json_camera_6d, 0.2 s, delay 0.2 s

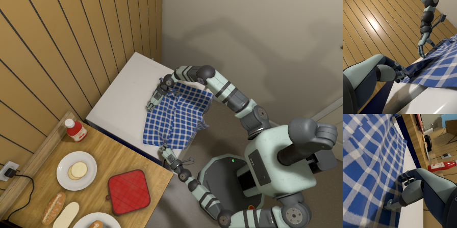R -101 -57 1542, -27 27 93, -56 74 -38, 74, tips 13 -4 104, 18 83 105, 3 81 105, -10 78 102. L -41 177 1430, -42 -39 82, 49 66 57, 0, tips 12 -40 104, 21 -44 106, 4 -37 104, -11 -38 102. Camera 1417, 5 -39 -92
{"right": {"position": [-0.101, -0.057, 1.542], "rotation": [0.782, 0.621, 0.044, -0.563, 0.736, -0.376], "gripper": 0.074, "thumb": [0.013, -0.004, 0.104], "index": [0.018, 0.083, 0.105], "middle": [0.003, 0.081, 0.105], "ring": [-0.010, 0.078, 0.102]}, "left": {"position": [-0.041, 0.177, 1.430], "rotation": [0.767, -0.636, 0.086, 0.487, 0.664, 0.568], "gripper": 0.000, "thumb": [0.012, -0.040, 0.104], "index": [0.021, -0.044, 0.106], "middle": [0.004, -0.037, 0.104], "ring": [-0.011, -0.038, 0.102]}}

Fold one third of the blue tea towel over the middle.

{"right": {"position": [-0.101, -0.056, 1.542], "rotation": [0.783, 0.620, 0.044, -0.562, 0.736, -0.378], "gripper": 0.072, "thumb": [0.013, -0.003, 0.105], "index": [0.017, 0.083, 0.105], "middle": [0.003, 0.081, 0.105], "ring": [-0.010, 0.078, 0.102]}, "left": {"position": [-0.041, 0.177, 1.430], "rotation": [0.768, -0.635, 0.084, 0.487, 0.663, 0.568], "gripper": 0.001, "thumb": [0.015, -0.058, 0.096], "index": [0.016, -0.028, 0.099], "middle": [0.004, -0.034, 0.102], "ring": [-0.011, -0.039, 0.102]}}
